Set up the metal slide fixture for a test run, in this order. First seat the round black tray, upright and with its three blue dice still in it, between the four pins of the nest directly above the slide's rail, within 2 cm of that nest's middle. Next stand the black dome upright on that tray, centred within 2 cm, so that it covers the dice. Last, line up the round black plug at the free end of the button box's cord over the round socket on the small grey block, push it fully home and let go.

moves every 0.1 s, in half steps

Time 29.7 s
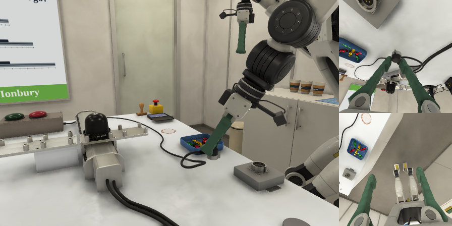C514 R580496510500600500536500593124e615414573 L525559389457587525449500414024e596428353

L543504520501536498500
L541504519500536500500
L542504517500536500500
L544504518500538500500
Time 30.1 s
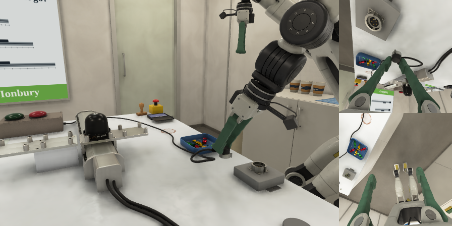C514 R580496510500600500536500593124e615414573 L534560394465587536427499431024e598426354

L545504520501538498500
L545506520501536498500
L544504518500536500500
L545504517500536500500
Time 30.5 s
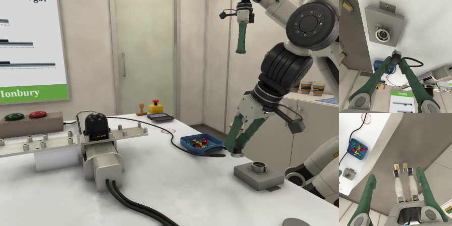C514 R580496510500600500536500593124e615414573 L544561398477587544411499454024e597425354

L545502517501538498500
L544504518501538498500
L544504518500536500500e481494518
L542504517500534500500
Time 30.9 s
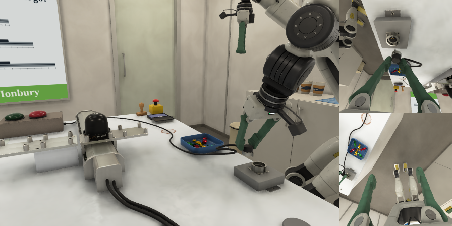C514 R580496510500600500536500593124e615414573 L554562402490587549402499481024e594424357

L536502515500530497500
L529500512500524497500
L517500508500514500500
L506502502500506500500
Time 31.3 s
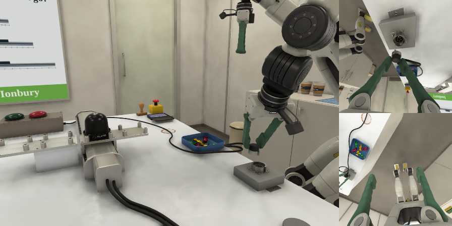C514 R580496510500600500536500593124e615414573 L559562404497587550400500495024e592423360

L503500500
hold
hold
hold
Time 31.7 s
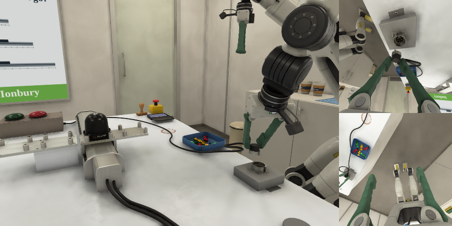C514 R580496510500600500536500593124e615414573 L559562404498587550400500496024e592423360

hold
L500502490500502500500
L500502477
L503504467500504500500
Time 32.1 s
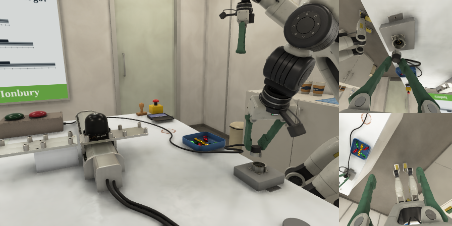C514 R580496510500600500536500593124e615414573 L559563400498587550400500497024e592423359

L502506461
L503510470500502500500
L502512481500502500500
L502514491
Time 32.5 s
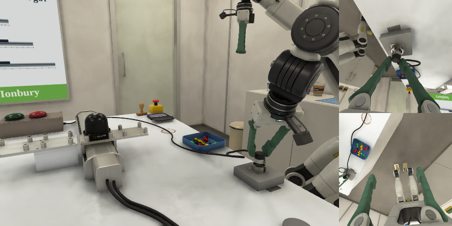C514 R580496510500600500536500593124e615414573 L560565395499587550400500499024e592425358

L498514496
L498512499
L500510500
hold
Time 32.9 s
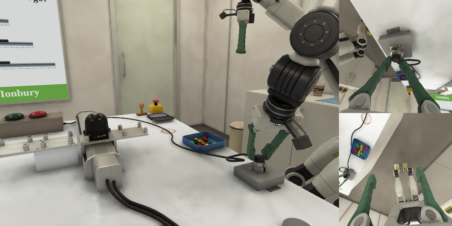C514 R580496510500600500536500593124e615414573 L560567395499587550400500499024e591427357

L500506500
hold
hold
hold
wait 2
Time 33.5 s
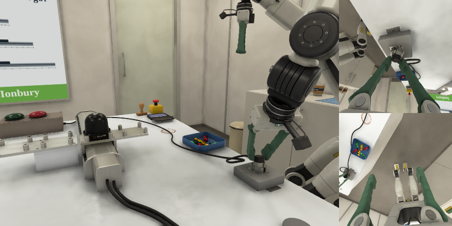C514 R580496510500600500536500593124e615414573 L560567395499587550400500499024e591427357

L500506497
hold
L500504497
L500504497
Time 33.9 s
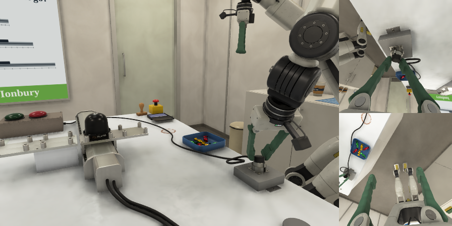C514 R580496510500600500536500593124e615414573 L560567395499587550400500499024e591428357

L501504498
L501506498
L501506498
L501506498
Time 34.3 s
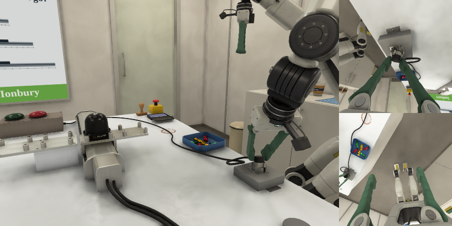C514 R580496510500600500536500593124e615414573 L560568395499587550400500499024e591428357

L501506498
L501508498
hold
L500510497
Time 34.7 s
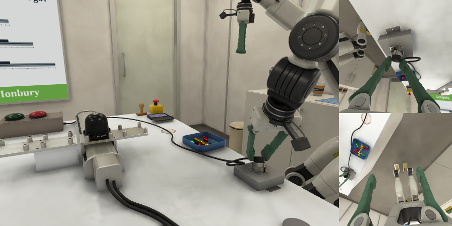C514 R580496510500600500536500593124e615414573 L560568396499587550400500499024e591428357

L500512497
L501512498
L501514498
hold
L501516498
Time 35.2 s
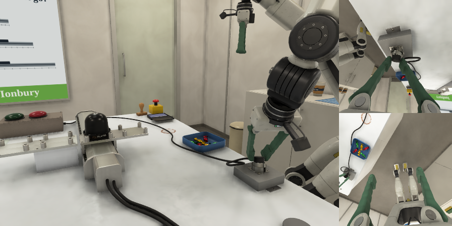C514 R580496510500600500536500593124e615414573 L560568396499587550400499499024e591428357

hold
L500512503500500500500
L500512503
L502512501
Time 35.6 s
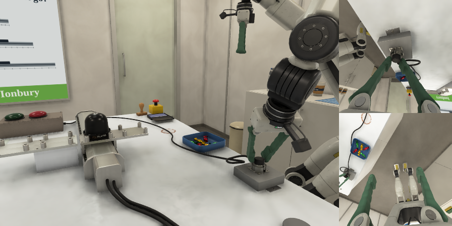C514 R580496510500600500536500593124e615414573 L560569395499587549400499499024e591429357

L502514501
L498502499
hold
hold
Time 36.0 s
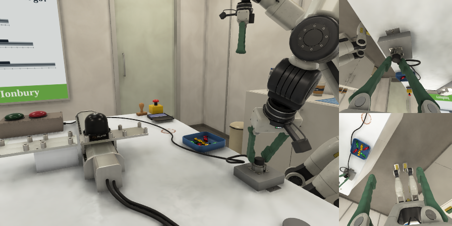C514 R580496510500600500536500593124e615414573 L560569395499587550400499499024e591429356

hold
hold
L497498500
L497496500
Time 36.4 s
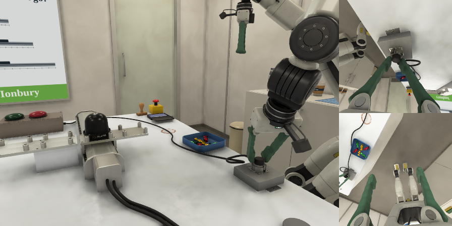C514 R580496510500600500536500593124e615414573 L560569395499587550400499499024e591429356

L497494500
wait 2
L497496500500500500526
L497498500
hold
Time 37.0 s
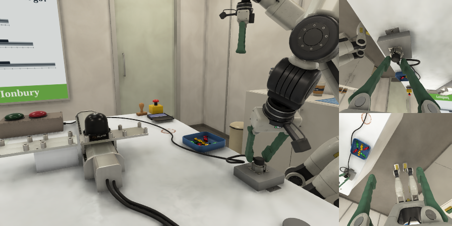C514 R580496510500600500536500593124e615414573 L559568395499587550400499499036e591428356

hold
L501488498
L501472498
L501454496
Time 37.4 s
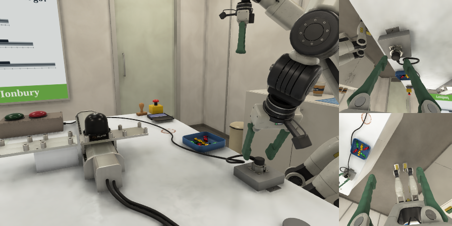C514 R579496510500600500536500593124e615414573 L559565395499587550400499499050e592426358

L503444490
L503442480
L504446475
L501458478
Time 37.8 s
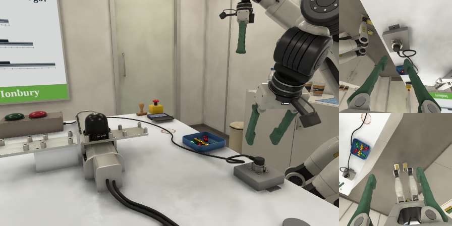C514 R580496510500600500536500593124e615414573 L560553391499587549400499499050e598415362

L499472484
L499488492
hold
L500500500
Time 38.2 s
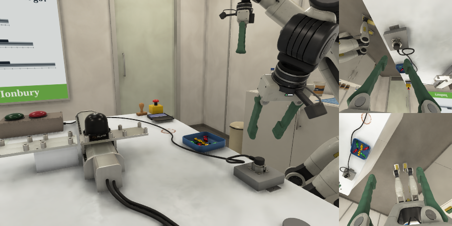C514 R580496510500600500536500593124e615414573 L560549389499587550400499499050e600413363

hold
hold
hold
hold
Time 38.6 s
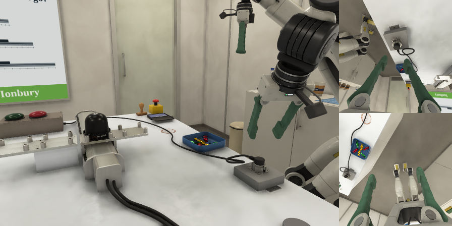C514 R580496510500600500536500593124e615414573 L560549389499587550400499499050e600413363

hold
hold
hold
hold
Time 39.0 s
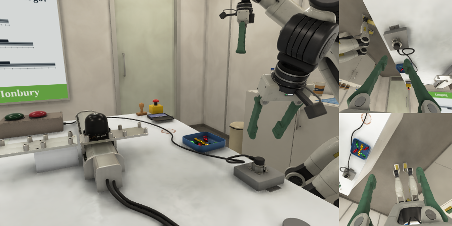C514 R580496510500600500536500593124e615414573 L560549389499587550400499499050e600413363

done
